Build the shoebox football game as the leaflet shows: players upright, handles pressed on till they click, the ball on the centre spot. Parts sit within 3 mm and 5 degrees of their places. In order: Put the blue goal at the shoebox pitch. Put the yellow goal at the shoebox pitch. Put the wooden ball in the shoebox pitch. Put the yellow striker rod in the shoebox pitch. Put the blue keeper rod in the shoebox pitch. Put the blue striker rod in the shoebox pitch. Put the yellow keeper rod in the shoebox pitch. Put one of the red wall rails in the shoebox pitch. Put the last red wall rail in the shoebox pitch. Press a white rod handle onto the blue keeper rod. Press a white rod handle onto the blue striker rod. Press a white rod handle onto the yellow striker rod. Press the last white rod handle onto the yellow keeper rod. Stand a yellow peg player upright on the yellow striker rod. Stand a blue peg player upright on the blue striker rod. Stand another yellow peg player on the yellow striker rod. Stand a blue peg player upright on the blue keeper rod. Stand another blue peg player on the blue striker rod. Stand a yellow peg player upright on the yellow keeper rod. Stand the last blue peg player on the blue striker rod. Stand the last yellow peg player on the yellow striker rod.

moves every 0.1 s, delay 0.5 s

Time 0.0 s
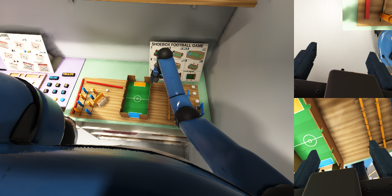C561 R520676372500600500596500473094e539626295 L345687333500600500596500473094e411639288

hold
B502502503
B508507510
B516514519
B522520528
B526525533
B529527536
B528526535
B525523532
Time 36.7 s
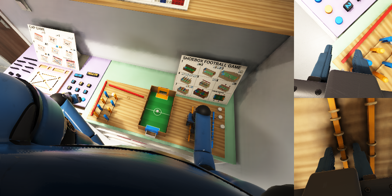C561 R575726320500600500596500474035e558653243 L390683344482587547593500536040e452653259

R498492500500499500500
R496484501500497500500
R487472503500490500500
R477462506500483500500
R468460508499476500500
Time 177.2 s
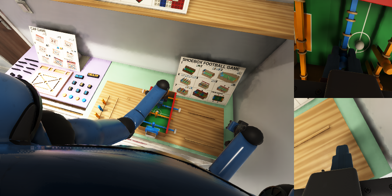C561 R620686305528587541583499444000e549653225 L521715353500600500471500404017e474645290

hold
hold
L500498499
L500492499
L498484500
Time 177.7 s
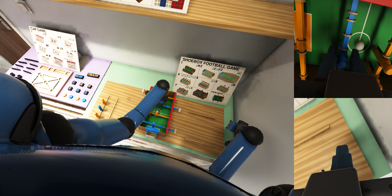C561 R620686305528587541583499444000e549653225 L521715353500600500471500404032e474645290

L490477501500496500500
L480474501500491500500
L464481503500484500500
L449491504500478500500
L441498504500474500500
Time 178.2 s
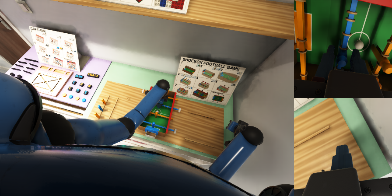C561 R620686305528587541583499444000e549653225 L521714353500600500471500404032e473646290

L439501504500473500500
L438502504500473501500
L439502505500473501500
L440502505500473501500
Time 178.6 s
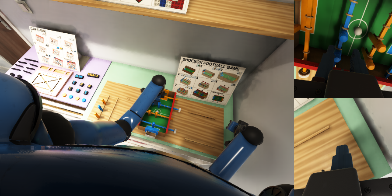C561 R620686305528587541583499444000e549653225 L512704354500600500485500401032e468648287

L440502504500473501500
L439502505500473500500
L438502505500473500500
L438502505500473501500
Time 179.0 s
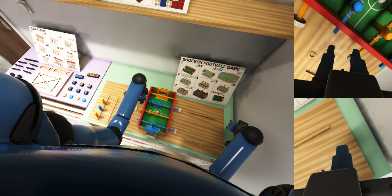C561 R620686305528587541583499444000e549653225 L486704356501600500525500403032e459651280

L439502505500473501500
L440502505500473501500
L444502505500474501500
L456502503499480501500
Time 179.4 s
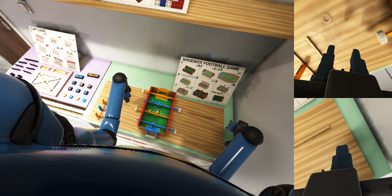C561 R620686305528587541583499444000e549653225 L459705358501600500562500421032e452652278

L470501502500487501500
L484501502500494501500
L495500501500498501500
hold
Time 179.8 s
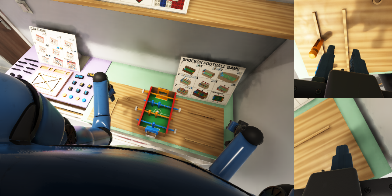C561 R620686305528587541583499444000e549653225 L433706359501600500588500453032e447651281

hold
L501506500500500500504
L502513501
L501520501
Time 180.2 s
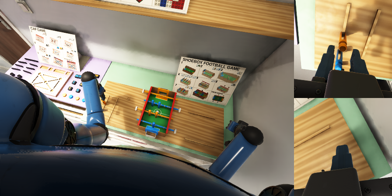C561 R620686305528587541583499444000e549653225 L419707360500600500596500473032e444650284

L500523500
L500518500
L500511500
L500505500
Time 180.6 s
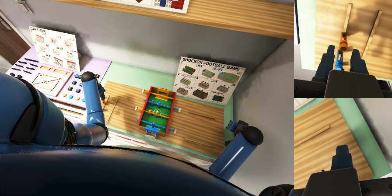C561 R620686305528587541583499444000e549653225 L418707360500600500596500473032e443650285

hold
hold
L500499499500500500464
hold
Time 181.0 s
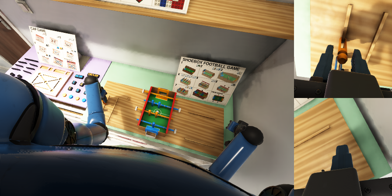C561 R620686305528587541583499444000e549653225 L419716361500600500596500473036e443650285

L500500500
hold
hold
hold
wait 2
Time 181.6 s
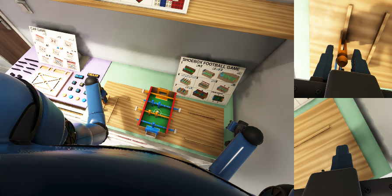C561 R620686305528587541583499444000e549653225 L419718360500600500596500473036e443650285

L500498500
L500492500
L501484500
L507476500500498500500
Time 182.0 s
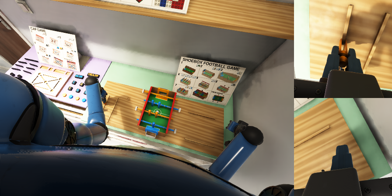C561 R620686305528587541583499444000e549653225 L419718361500600500596500473017e443650285

L515471501500494500500
L530475502500487500500
L545481504500482500500
L554486505500478499500
L558489505500476499500
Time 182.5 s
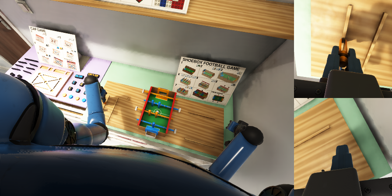C561 R620686305528587541583499444000e549653225 L419714361500600500596500473017e444650285

L559490505499476499500
L559489506500476499500
L558489506500476499500
L558489506500476499500
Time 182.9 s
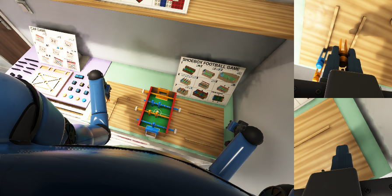C561 R620686305528587541583499444000e549653225 L432703362499600501600501491017e447650283

L559489506500476499500
L559490505500476500500
L559492505500475500500
L559494506500475499500
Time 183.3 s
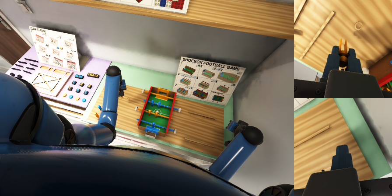C561 R620686305528587541583499444000e549653225 L457698364499600500596501527017e453650285

L559498506500476499500
L558503506501476499500
L556510505501477499500
L551514505500479499500
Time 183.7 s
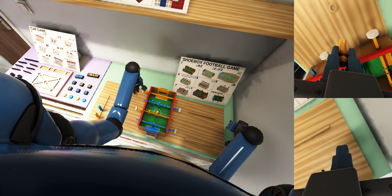C561 R620686305528587541583499444000e549653225 L483694367499600500580501560017e461648291

L538513504500484499500
L523509502501491499500
L510505501501496499500
R499499499
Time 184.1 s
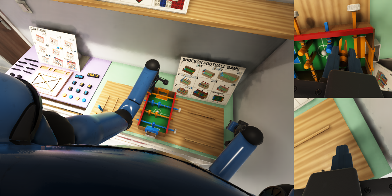C561 R620686305528587541583499444000e549653225 L509693369499600500552501585017e472642299

hold
hold
L500500500
hold
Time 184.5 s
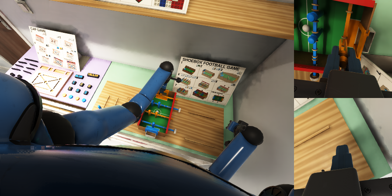C561 R620686305528587541583499444000e549653225 L526698371500600500530500595017e481636305

L501501500
L502502500
L501504500499500500500
L500506499
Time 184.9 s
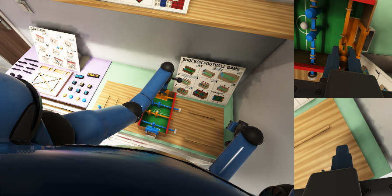C561 R620686305528587541583499444000e549653225 L527699371500600500529500596017e482636305

L500507499
L500506500
L500504500
L500501500
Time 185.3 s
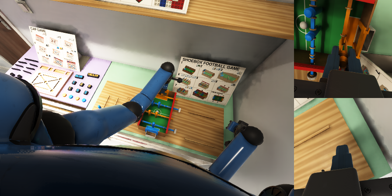C561 R620686305528587541583499444000e549653225 L527699371500600500529500596017e482636305

hold
hold
L500506500
L500514500
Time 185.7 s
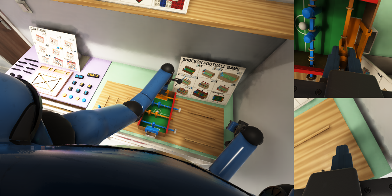C561 R620686305528587541583499444000e549653225 L527702371500600499529501596017e482635306

L500522501
L500525501
L500520501
L499513500
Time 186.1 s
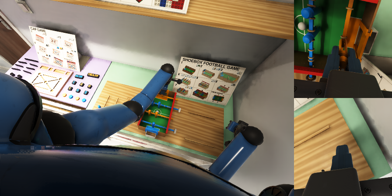C561 R620686305528587541583499444000e549653225 L527703371500600499529501596017e482635306

L498506500
L498502500
L499500501
hold
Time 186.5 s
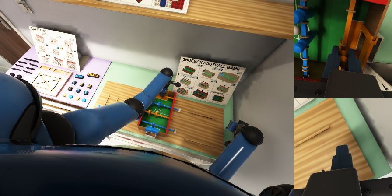C561 R620686305528587541583499444000e549653225 L527713371500600499529501596017e483633308

hold
hold
L500500499500500500515
hold
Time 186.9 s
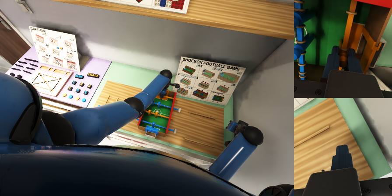C561 R620686305528587541583499444000e549653225 L527715371500600499529501596017e484632309

hold
hold
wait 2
L500495500
L500487500
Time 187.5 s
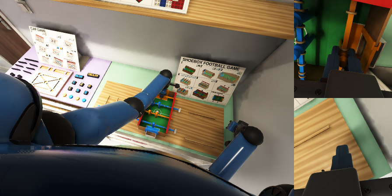C561 R620686305528587541583499444000e549653225 L527715371500600499529501596017e484632309

L497478499500501500500
L493470498500503500500
L480473496500507500500
L463484492500514500500
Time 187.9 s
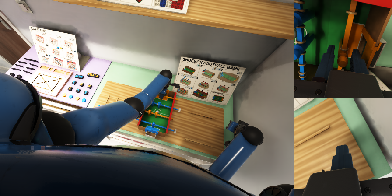C561 R620686305528587541583499444000e549653225 L527715371500600499529501596032e484632309

L450494489500520500500
L442500487500523500500
L439503487499524501500
L439504487499524501500
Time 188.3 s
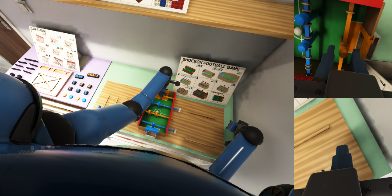C561 R620686305528587541583499444000e549653225 L525706371500600500531500595032e481636305

L439503486500524501500
L439503486500524501500
L439503487500524501500
L439503487500524501500
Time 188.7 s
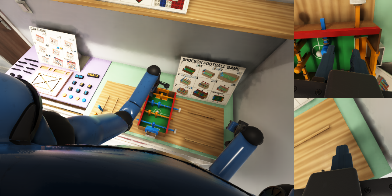C561 R620686305528587541583499444000e549653225 L505702367501600500555499583032e469645295

L439504486500525501500
L439504487500525501500
L438503487499524501500
L439503487499524501500
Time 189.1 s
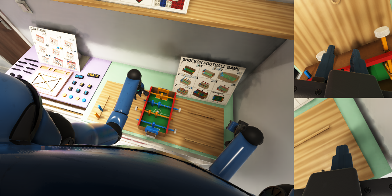C561 R620686305528587541583499444000e549653225 L479703361500600500581500558032e458650284

L440503487500524501500
L440503487500524501500
L448503489500520501500
L462503492500515501500
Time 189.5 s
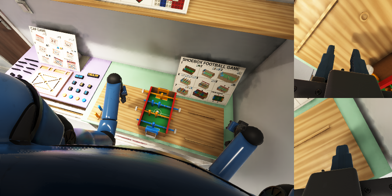C561 R620686305528587541583499444000e549653225 L452704355500600500597500524032e451652275

L477502495500509501500
L490501498500504501500
hold
hold
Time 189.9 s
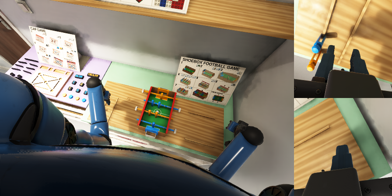C561 R620686305528587541583499444000e549653225 L426705349500600500599500488032e448653273

hold
L501506500500500500504
L501513500
L501520500
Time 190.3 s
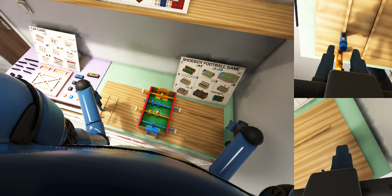C561 R620686305528587541583499444000e549653225 L415706347500600500596500473032e446652273

L501523500
L500519500
L500511501
L500504500
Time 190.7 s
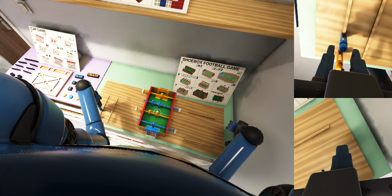C561 R620686305528587541583499444000e549653225 L415707347500600500596501473032e446652273

hold
hold
hold
L500500500500500500464
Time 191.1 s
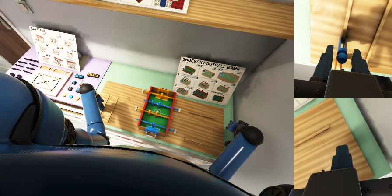C561 R620686305528587541583499444000e549653225 L415716347500600500596500473036e446652273

hold
hold
hold
hold
hold
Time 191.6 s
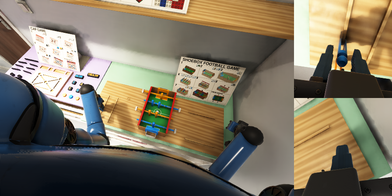C561 R620686305528587541583499444000e549653225 L415718347500600500596500473036e446652273

L500498500
L500492500
L501484500
L506475500500502500500
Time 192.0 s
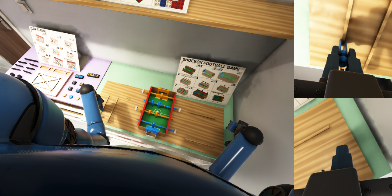C561 R620686305528587541583499444000e549653225 L415718347500600500596500473017e446652273

L515471500499506500500
L531475500499512500500
L546482501500518499500
L555487501500521499500
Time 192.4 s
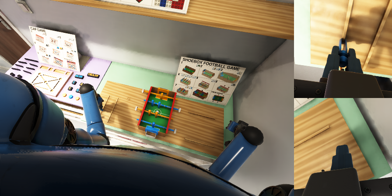C561 R620686305528587541583499444000e549653225 L415715347500600500596501473017e446652273

L558489501500522499500
L559489500500523499500
L559489501500523499500
L559490501499523499500
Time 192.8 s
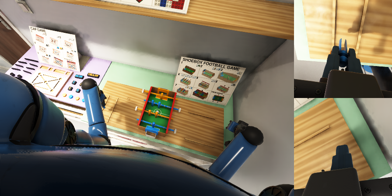C561 R620686305528587541583499444000e549653225 L425704347499600500592501460017e448653272

L559489502499523499500
L559489501500523500500
L560490501500523499500
L560491501500523499500
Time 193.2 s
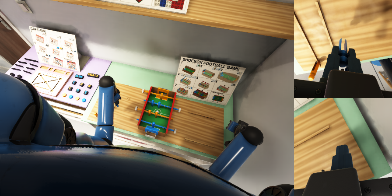C561 R620686305528587541583499444000e549653225 L451699348499600500573501432017e451653269

L560492502500523499500
L560495502500523499500
L560497501499524499500
L561497501500524500500
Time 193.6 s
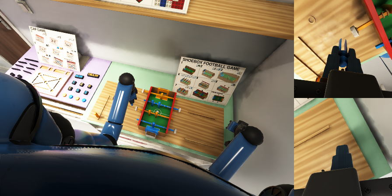C561 R620686305528587541583499444000e549653225 L477694348499600500546501411017e454653273

L560499502500523500500
L554507501500521499500
L545515501500517499500
L529518501500511499500
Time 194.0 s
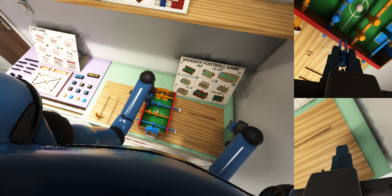C561 R620686305528587541583499444000e549653225 L503691349499600500512500401017e462651281

L515517501500506499500
L506511500
hold
hold
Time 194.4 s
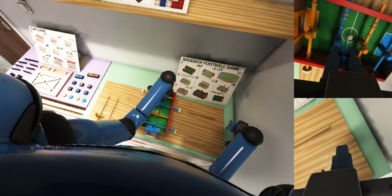C561 R620686305528587541583499444000e549653225 L527693350499600500479500402017e475646289

hold
L499503500500501500500
L499507500
L499509499501501500500
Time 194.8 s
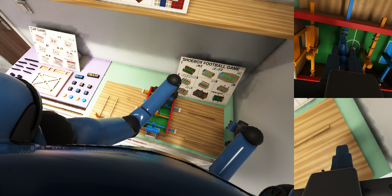C561 R620686305528587541583499444000e549653225 L533699350500600500471500404017e480643291

L499508499
hold
hold
L500500500
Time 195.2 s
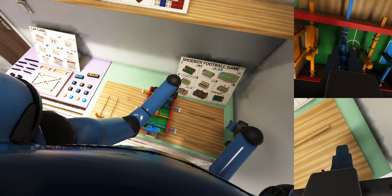C561 R620686305528587541583499444000e549653225 L533700350500600500471500404017e479643291

hold
hold
L500504500
L500509500
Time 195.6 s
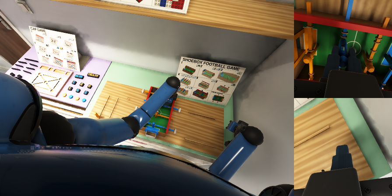C561 R620686305528587541583499444000e549653225 L533702350500600501470501405017e479644290

L500516501
L500521501500499500500
L500521500
L500517500
L500512500
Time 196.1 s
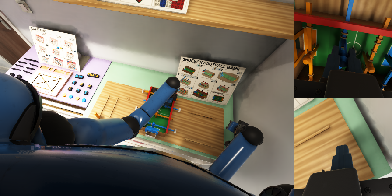C561 R620686305528587541583499444000e549653225 L533704350500600501470500405017e479644290

L500506500
L500502500
hold
hold
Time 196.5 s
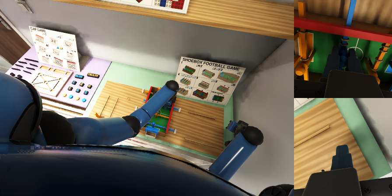C561 R620686305528587541583499444000e549653225 L533713350499600500471500404017e480643291

L500500500500500500515
hold
hold
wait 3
L500496499
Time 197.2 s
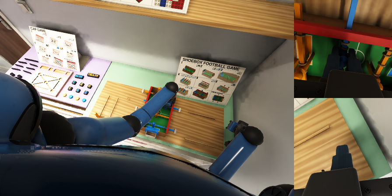C561 R620686305528587541583499444000e549653225 L533715350500600501471500404017e480643292

L500489499
L495481499500498500500
L488474499500495500500
L475477497500491500500
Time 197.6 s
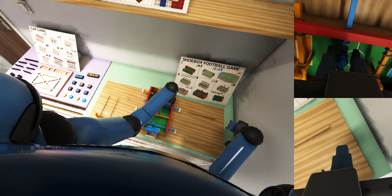C561 R620686305528587541583499444000e549653225 L533715350500600501471500404032e480643292

L459486494499485500500
L448494493499481500500
L443499493500479501500
L442501493500478501500
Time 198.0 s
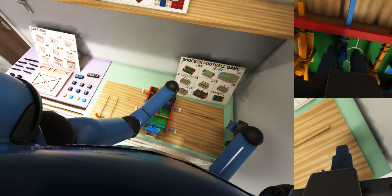C561 R620686305528587541583499444000e549653225 L532711350500600501472500404032e479644291

L442501492500478500500
L442501492500478500500
L442501492500478501500
L442501492500478501500
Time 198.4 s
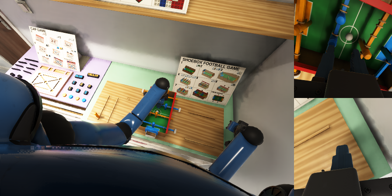C561 R620686305528587541583499444000e549653225 L516703348500600500492500400032e468649284

L441502492500478500500
L441503493500478500500
L442503493500478501500
L442502493500479501500
